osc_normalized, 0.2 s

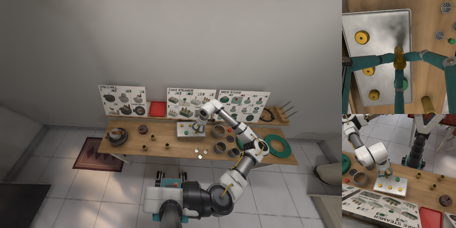R 497 -210 171, -3 1 -100, -86 51 3, 15, tips 0 -12 198, 13 8 198, -12 8 198. Base. Camera 73 -5 1077, 54 3 -84, 5 -100 0

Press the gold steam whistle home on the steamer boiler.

[0.000, -0.001, -0.011, 0.000, 0.000, 0.000, 0.77, 0.000, 0.000, 0.000, 0.000, 0.000, 0.000, 0.000, 0.000, 0.000, 0.000, 0.000, 0.000]
